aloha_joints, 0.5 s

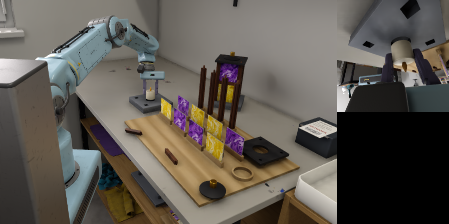R joints 10 72 -15 44 -27 106 -56, 667 -184 60, -40 -2 -92, 6 -100 0, 36. Torso joints 593. Base. Camera -494 -298 504, 91 1 -42, 3 -100 3
[0.171, 1.255, -0.262, 0.762, -0.478, 1.849, -0.972, 0.50, 0.593, 0.000, 0.000, 0.000]

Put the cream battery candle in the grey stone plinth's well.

[0.176, 1.277, -0.259, 0.746, -0.473, 1.840, -0.966, 0.37, 0.593, 0.000, 0.000, 0.000]
